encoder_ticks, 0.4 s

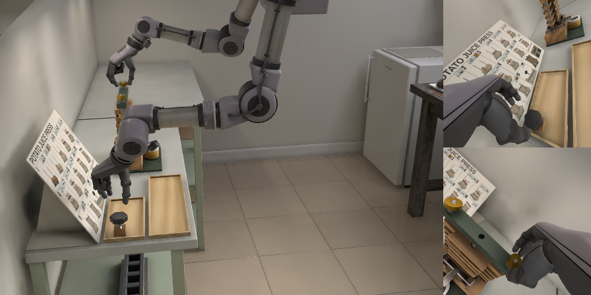R joints 14 25 91 34 -69 -16, 550 -401 285, 0 -2 -100, 96 26 -1, 33, tips 15 23 124, 23 70 125, 5 70 125, -11 40 65, -27 38 59. L joints 5 1 82 27 -59 -45, 482 212 127, 0 0 -100, -79 61 0, 54, tips 15 -12 124, 24 -81 125, 5 -81 125, -11 -40 66, -27 -38 59. Torso joints 710. Base. Camera 205 1438 757, -1 -93 -37, -100 2 -2
2209,2331,3082,2432,1259,1869,33,15,23,124,23,70,125,5,70,125,-11,40,65,-27,38,59,2110,2061,2981,2351,1373,1533,54,15,-12,124,24,-81,125,5,-81,125,-11,-40,66,-27,-38,59,710,0,0,2048

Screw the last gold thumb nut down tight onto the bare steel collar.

2362,2372,2873,2725,1062,1311,23,15,28,124,23,67,125,5,64,125,-11,40,66,-27,38,59,2109,2061,2982,2351,1372,1534,54,15,-12,124,24,-81,125,5,-80,125,-12,-41,65,-27,-38,59,710,0,0,2048
